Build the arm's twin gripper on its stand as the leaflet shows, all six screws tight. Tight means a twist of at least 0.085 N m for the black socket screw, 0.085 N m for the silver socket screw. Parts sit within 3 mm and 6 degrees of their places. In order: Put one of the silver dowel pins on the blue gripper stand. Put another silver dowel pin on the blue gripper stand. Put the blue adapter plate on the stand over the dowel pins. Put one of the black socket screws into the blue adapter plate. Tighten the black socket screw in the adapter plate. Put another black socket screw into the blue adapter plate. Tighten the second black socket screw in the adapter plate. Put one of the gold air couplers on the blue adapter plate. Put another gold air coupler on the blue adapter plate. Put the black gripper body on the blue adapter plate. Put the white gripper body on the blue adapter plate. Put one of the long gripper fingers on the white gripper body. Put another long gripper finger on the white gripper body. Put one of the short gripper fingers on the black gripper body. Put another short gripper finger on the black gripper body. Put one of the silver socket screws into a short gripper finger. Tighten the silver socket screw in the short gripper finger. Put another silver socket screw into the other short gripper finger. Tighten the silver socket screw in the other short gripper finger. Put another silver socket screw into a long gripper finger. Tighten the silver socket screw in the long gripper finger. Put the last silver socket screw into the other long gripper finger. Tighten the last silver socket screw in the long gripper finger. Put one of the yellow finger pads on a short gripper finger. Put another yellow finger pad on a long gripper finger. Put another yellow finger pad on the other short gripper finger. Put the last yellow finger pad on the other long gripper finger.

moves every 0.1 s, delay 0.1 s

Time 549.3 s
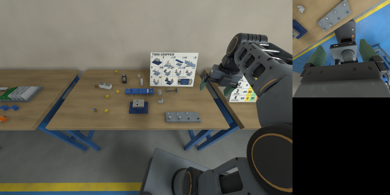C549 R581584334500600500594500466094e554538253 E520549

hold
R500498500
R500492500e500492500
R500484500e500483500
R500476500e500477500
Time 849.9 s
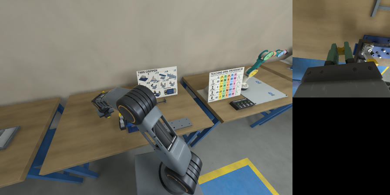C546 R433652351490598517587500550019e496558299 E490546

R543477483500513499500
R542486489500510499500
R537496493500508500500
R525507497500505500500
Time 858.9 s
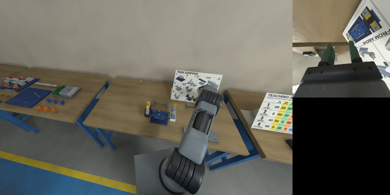C546 R644668401557581513477501597041e576588330 E490546

B500500583
B500500580
B500500578
B500500573
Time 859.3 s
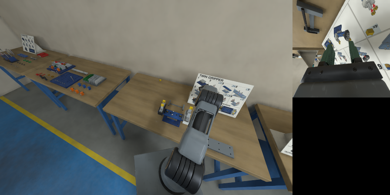C546 R644668401557581513477501597041e576588330 E490546

R500500499 B500500567
B501500559
B501500551
R501500500 B500500543
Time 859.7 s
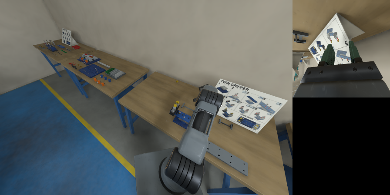C546 R644668400557581513477501597041e576588330 E490546

B500500535
R501500499 B500500526
B500500515
R502500499
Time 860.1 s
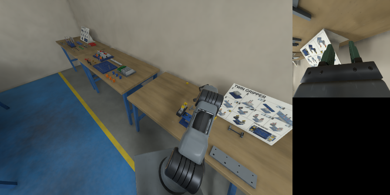C546 R645668400557581513477501597041e576588330 E490546

B506500500
B516500499
R499501502500501500500 B527500500
B536500501
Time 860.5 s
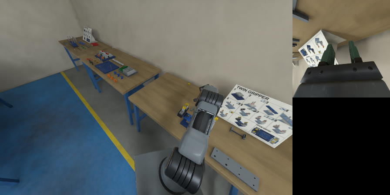C546 R645668400557581513477501597041e576588331 E490546

B544500500
B553500500
B559500500
B564500501
